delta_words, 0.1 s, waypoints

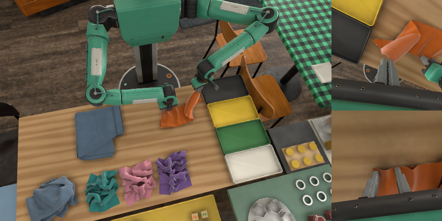R 51 1270 576, 0 100 0, 95 0 31, 34. L 225 1121 635, 0 100 0, -87 -1 -49, 2. Base. Camera 1293, 3 91 41, 100 -3 0

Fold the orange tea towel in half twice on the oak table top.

R left 3 up 2 away 7 cw 1 L down 1 tipaway 0 open 1 B500500500
